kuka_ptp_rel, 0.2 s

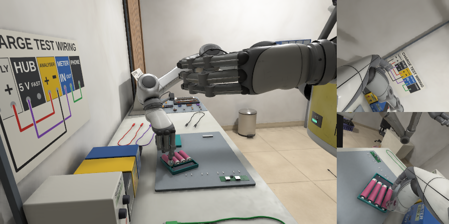R joints 102 29 -112 62 -16 64 85, 631 66 54, 0 1 -100, -49 87 1, 21, tips 14 25 134, 17 77 135, 7 47 79, -11 43 70. L joints 34 62 24 143 -129 88 -43, 510 268 347, 75 -66 2, -66 -74 16, 104, tips 9 10 133, 25 -112 135, 6 -113 135, -11 -113 131. Torso joints 600. Base. Camera 535 641 364, 14 -95 -28, -99 -13 -6

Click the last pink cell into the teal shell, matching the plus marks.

R: PTP_REL {A1 -0.76, A2 -0.20, A3 -0.09, A4 0.09, A5 -0.26, A6 -0.64, A7 -0.35}
R: GRIP(23.2)
R: SET_thumb({thumb_x -0.7, thumb_y -5.4, thumb_z 0.6})
R: SET_index({index_x -0.7, index_y 4.3, index_z 0.7})
R: SET_middle({middle_x 0.0, middle_y 0.2, middle_z 1.3})
L: PTP_REL {A1 -0.05, A2 -0.05, A3 -0.09, A4 -0.11, A5 -0.09, A6 -0.11, A7 -0.08}
